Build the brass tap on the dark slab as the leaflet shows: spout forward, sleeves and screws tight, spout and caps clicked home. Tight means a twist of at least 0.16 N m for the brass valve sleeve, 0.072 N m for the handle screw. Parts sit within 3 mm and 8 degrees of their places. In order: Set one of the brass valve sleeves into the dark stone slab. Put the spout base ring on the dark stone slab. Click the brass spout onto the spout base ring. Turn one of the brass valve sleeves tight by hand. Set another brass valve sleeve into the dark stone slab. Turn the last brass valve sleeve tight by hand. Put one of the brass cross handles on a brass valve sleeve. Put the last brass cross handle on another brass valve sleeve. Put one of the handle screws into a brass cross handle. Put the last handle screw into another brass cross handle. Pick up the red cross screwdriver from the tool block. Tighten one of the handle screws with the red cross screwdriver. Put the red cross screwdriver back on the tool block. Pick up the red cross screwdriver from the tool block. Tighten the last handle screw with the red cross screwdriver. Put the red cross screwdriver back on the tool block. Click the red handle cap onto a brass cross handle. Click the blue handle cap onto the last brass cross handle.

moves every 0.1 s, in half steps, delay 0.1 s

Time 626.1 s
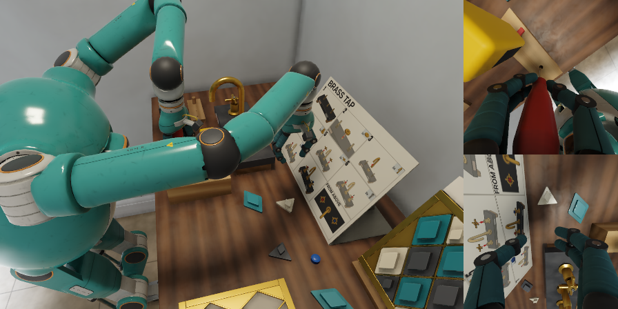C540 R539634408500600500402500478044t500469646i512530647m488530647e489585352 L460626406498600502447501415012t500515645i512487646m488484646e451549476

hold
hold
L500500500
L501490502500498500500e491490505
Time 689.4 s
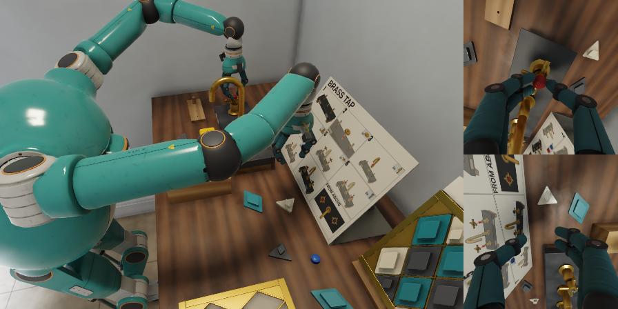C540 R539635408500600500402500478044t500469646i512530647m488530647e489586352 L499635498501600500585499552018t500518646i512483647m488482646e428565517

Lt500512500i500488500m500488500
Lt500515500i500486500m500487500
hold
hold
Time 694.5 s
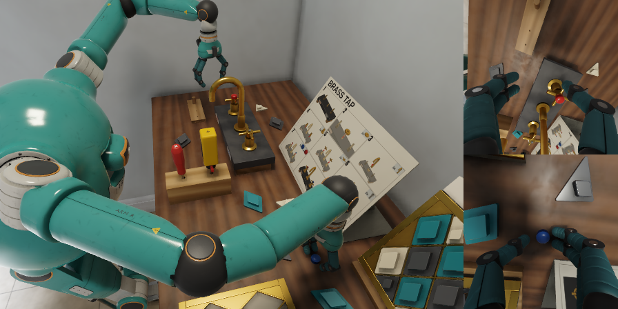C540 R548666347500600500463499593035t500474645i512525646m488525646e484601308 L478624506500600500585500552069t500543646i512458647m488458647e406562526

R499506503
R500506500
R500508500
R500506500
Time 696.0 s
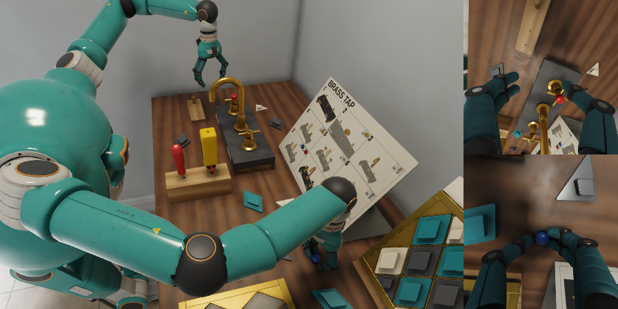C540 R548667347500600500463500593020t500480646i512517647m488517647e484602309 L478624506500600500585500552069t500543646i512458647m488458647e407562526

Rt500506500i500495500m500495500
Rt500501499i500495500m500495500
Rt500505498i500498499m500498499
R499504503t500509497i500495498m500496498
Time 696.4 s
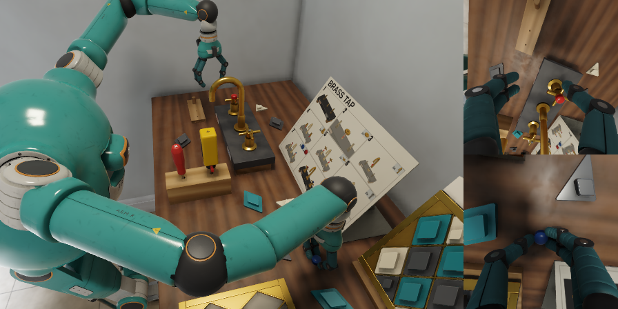C540 R548667347500600500463500593016t500481646i512514647m488514647e484602309 L478624506500600500585500552069t500543646i512458647m488458647e406562526

R500500500t500514495i500494497m500494497
R498498501i500493497m500493497e502492499
R500494500i500491497m500491497
R500488500
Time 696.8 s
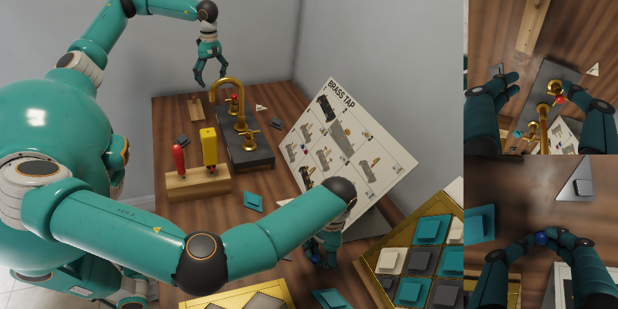C540 R548666347500600500463500593014t500484645i512514647m488515647e484601309 L478624506500600500585500552069t500543646i512458647m488458647e407562527

R500486500
R500488500
R500490500
R500492500
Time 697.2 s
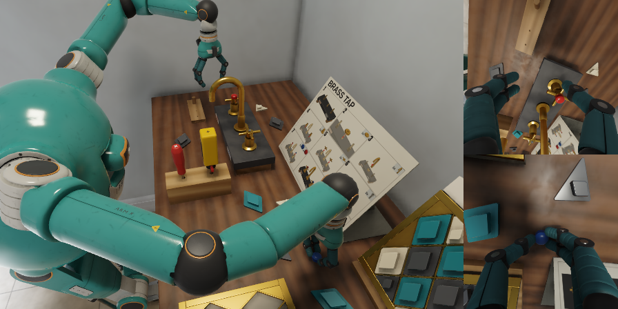C540 R548664347500600500463500593013t500484645i512514647m488514647e484600308 L478624506500600500585500552069t500543646i512458647m488458647e406562526

R500494500
hold
hold
hold
R500486500
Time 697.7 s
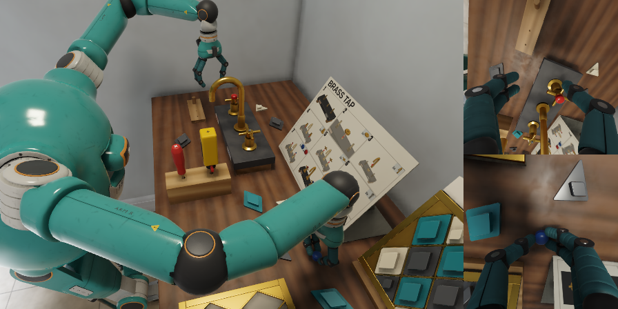C540 R548663347500600500463500593013t500484645i512514647m488514647e484599308 L478624506500600500585500552069t500543646i512458647m488458647e406562526

R501470502
R497456506
R493450511
R493448520
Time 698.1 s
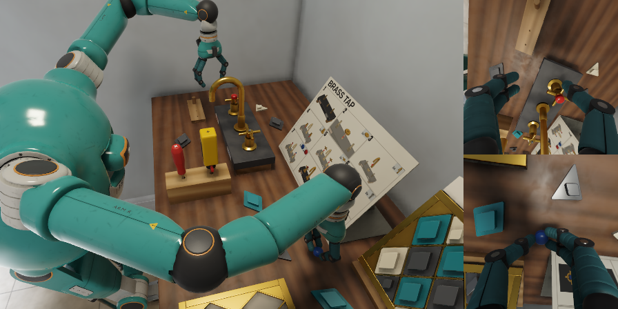C540 R547656348500600500463500593013t500484645i512514647m488514647e484596308 L478624506500600500585500552069t500543646i512458647m488458647e406562526

R492452530500498500500
R486458543498496501500
R482462552498496501500
R478462562501496502500e510478524
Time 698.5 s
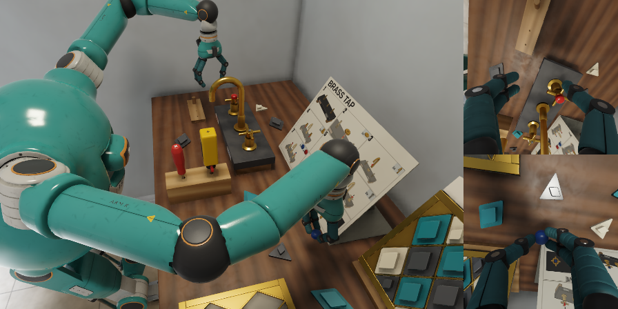C540 R545646356500600499462500592013t500484645i512514647m488514647e486592312 L478624506500600500585500552069t500543646i512458647m488458647e407562526

R478462569501496502500 Le499500498
R478466569500496500500
R477468567
R476478565500496500500
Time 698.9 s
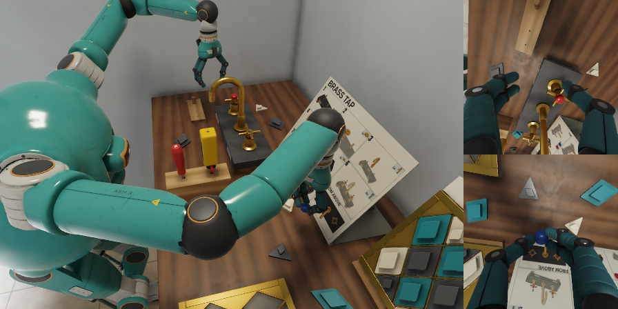C540 R540638370500600500459500591013t500484645i512514647m488514647e488588319 L478624506500600500585499552069t500543646i512458647m488458647e406562526

R478484564
R474484562500496500500
R472482558
R474482562501498502500
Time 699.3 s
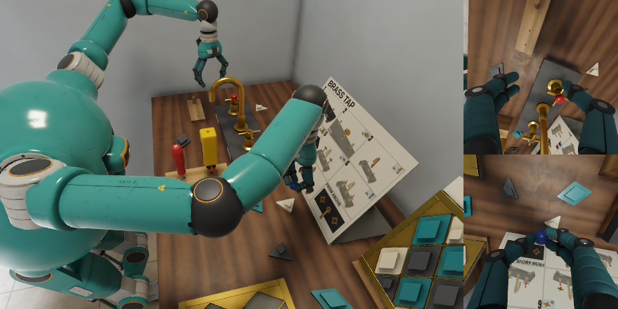C540 R534634384500600500457500590013t500484645i512514647m488514647e490587327 L478624506500600500585500552069t500543646i512458647m488458647e406562526

R477484567501496502500e502486547
R475486568
R472488567500498500500
R471494566500496500500
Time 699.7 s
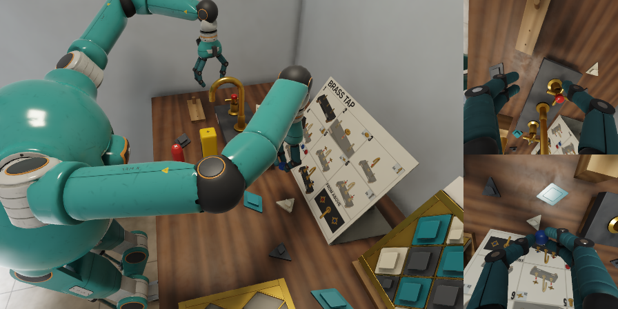C540 R529630399499600500455500589013t500484645i512514647m488514647e490585338 L478624506500600500585500552069t500543646i512458647m488458647e406561526

R476486565
R474488566500498500500
R473490565500498500500
R474492566502496499500
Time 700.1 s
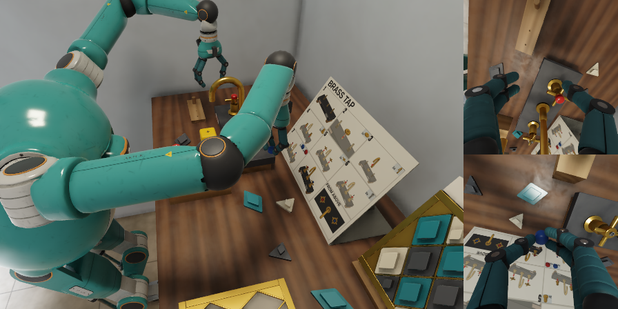C540 R523628413499600500453500588013t500484645i512514647m488514647e490583349 L478624506500600500585500552069t500543646i512458647m488458647e406561526

R476496570502496499500t500510496i500490496
R473500569500496500500e485490562
R471502568500496500500
R468502572
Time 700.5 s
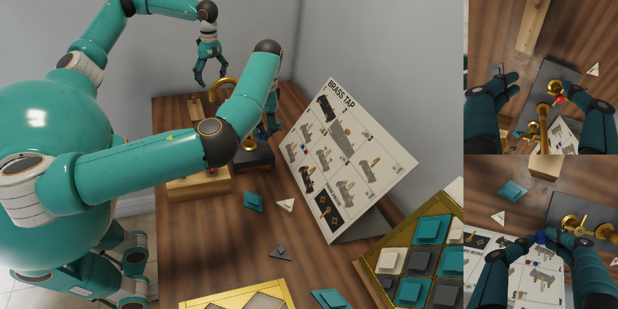C540 R517627428499600500450500587013t500483645i512514647m488514647e487582363 L478624506500600500585499552069t500543646i512458647m488458647e406561526

R467506573500496500500
R475506559
R481508539502498499500
R491516519502498499500
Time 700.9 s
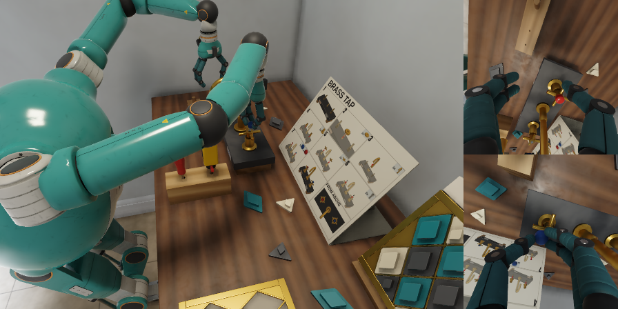C540 R511628442499600500448500586013t500483645i512514647m488514647e482582374 L478624506500600500585500552069t500543646i512458647m488458647e406561526

R496522505
R500516500
hold
hold
